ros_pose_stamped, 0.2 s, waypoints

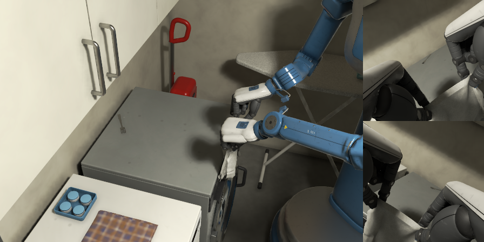R 536 -238 1014, 25 2 -97, 77 -61 19, 0, tips 18 53 178, 24 72 178, 9 64 89, -14 62 79, -31 60 72. L 627 -148 1013, -2 -27 -96, -60 78 -20, 0, tips 18 -53 178, 24 -73 178, 9 -64 89, -14 -61 79, -31 -60 71. Camera 1300 740 2044, -35 -68 -64, -89 46 0
right_pose: {position: {x: 0.5359, y: -0.2378, z: 1.0135}, orientation: {x: 0.889, y: 0.441, z: 0.119, w: 0.046}}
right_gripper: {position: 0.0000}
right_thumb: {thumb_x: 0.0182, thumb_y: 0.0531, thumb_z: 0.1776}
right_index: {index_x: 0.0238, index_y: 0.0716, index_z: 0.1779}
right_middle: {middle_x: 0.0093, middle_y: 0.0638, middle_z: 0.0891}
right_ring: {ring_x: -0.0145, ring_y: 0.0616, ring_z: 0.0792}
right_little: {little_x: -0.0313, little_y: 0.0596, little_z: 0.0720}
left_pose: {position: {x: 0.6273, y: -0.1482, z: 1.0127}, orientation: {x: 0.311, y: -0.941, z: 0.124, w: 0.053}}
left_gripper: {position: 0.0000}
left_thumb: {thumb_x: 0.0179, thumb_y: -0.0529, thumb_z: 0.1776}
left_index: {index_x: 0.0236, index_y: -0.0726, index_z: 0.1782}
left_middle: {middle_x: 0.0092, middle_y: -0.0641, middle_z: 0.0887}
left_ring: {ring_x: -0.0140, ring_y: -0.0612, ring_z: 0.0788}
left_little: {little_x: -0.0313, little_y: -0.0595, little_z: 0.0715}

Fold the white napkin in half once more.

right_pose: {position: {x: 0.5345, y: -0.2372, z: 1.0071}, orientation: {x: 0.888, y: 0.441, z: 0.120, w: 0.045}}
right_gripper: {position: 0.0001}
right_thumb: {thumb_x: 0.0232, thumb_y: 0.0772, thumb_z: 0.1695}
right_index: {index_x: 0.0277, index_y: 0.0507, index_z: 0.1695}
right_middle: {middle_x: 0.0093, middle_y: 0.0647, middle_z: 0.0882}
right_ring: {ring_x: -0.0150, ring_y: 0.0612, ring_z: 0.0793}
right_little: {little_x: -0.0306, little_y: 0.0596, little_z: 0.0724}
left_pose: {position: {x: 0.6267, y: -0.1467, z: 1.0067}, orientation: {x: 0.313, y: -0.940, z: 0.124, w: 0.053}}
left_gripper: {position: 0.0005}
left_thumb: {thumb_x: 0.0225, thumb_y: -0.0705, thumb_z: 0.1724}
left_index: {index_x: 0.0265, index_y: -0.0570, index_z: 0.1725}
left_middle: {middle_x: 0.0092, middle_y: -0.0641, middle_z: 0.0882}
left_ring: {ring_x: -0.0144, ring_y: -0.0619, ring_z: 0.0792}
left_little: {little_x: -0.0313, little_y: -0.0594, little_z: 0.0713}
